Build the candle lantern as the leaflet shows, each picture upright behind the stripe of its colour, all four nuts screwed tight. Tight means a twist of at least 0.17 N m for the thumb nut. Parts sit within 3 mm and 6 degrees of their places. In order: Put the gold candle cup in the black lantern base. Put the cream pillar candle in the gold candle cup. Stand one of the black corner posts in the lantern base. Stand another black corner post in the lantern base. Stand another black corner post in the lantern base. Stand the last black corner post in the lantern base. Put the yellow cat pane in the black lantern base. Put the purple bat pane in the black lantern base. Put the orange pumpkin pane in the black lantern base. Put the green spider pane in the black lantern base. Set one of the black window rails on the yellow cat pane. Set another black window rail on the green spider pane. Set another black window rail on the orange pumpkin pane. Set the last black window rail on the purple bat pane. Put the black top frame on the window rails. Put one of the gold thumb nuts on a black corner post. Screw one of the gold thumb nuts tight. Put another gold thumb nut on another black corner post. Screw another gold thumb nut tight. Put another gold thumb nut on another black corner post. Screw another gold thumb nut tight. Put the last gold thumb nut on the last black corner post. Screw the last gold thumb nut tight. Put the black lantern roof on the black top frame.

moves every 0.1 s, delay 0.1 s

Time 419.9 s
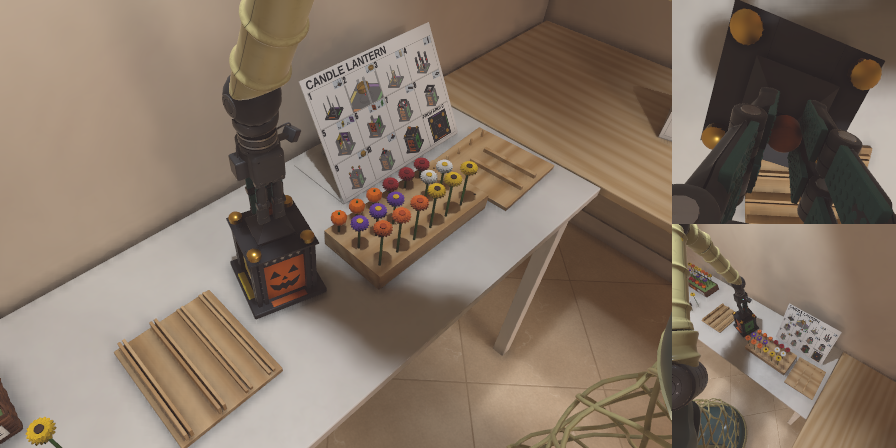C546 R466665419500600500550500413020e512505375

hold
hold
R500499500
hold
R500500500
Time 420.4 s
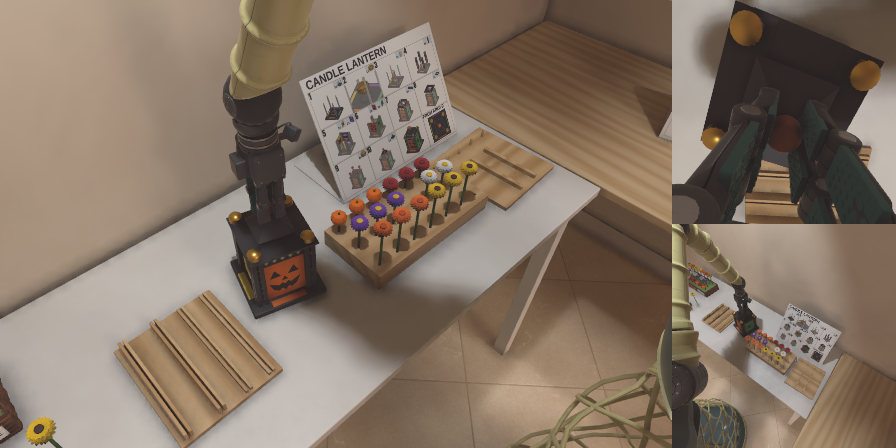C546 R467665419500600500550500413020e512504375

R501501500
R502503499
R501505499
R500505500
hold
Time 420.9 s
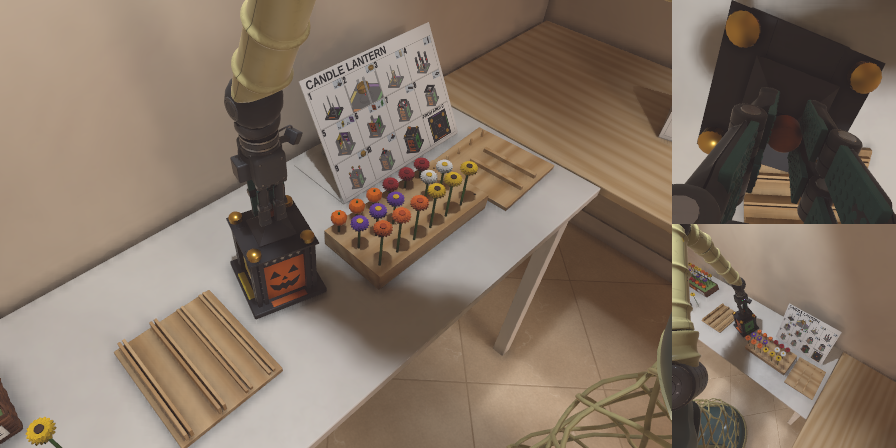C546 R467667419500600500550500413020e512506375

hold
hold
R501501500
R500502499500500500520
hold
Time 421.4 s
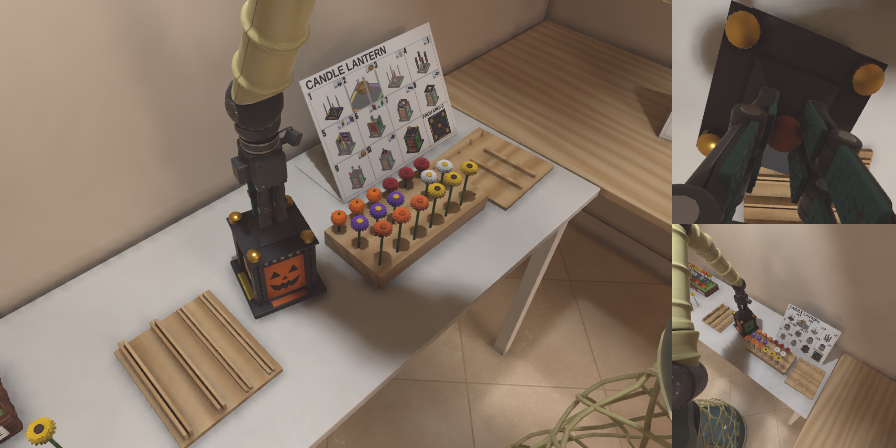C546 R467667419500600500550500413023e511506376

R500500500
hold
hold
hold
R500489500
R501478499500500500540
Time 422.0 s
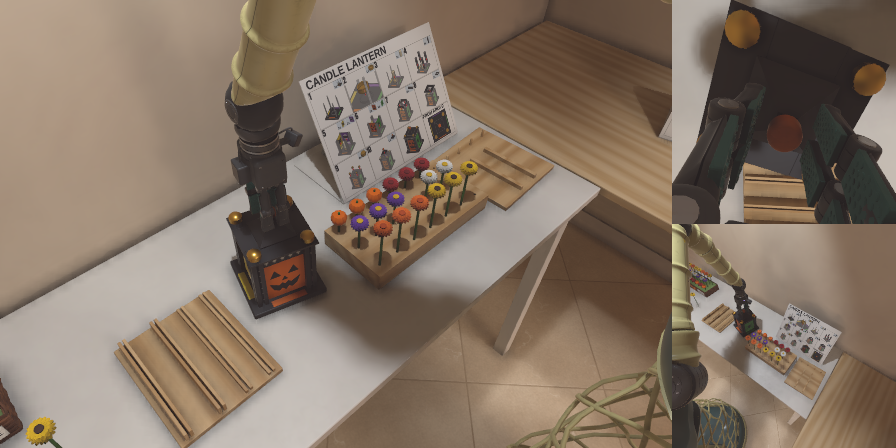C546 R467667419500600500550500413040e512505375

R509468494500500500540
R519464487500500499540
R525463483500500499538
R527466481
R524473484
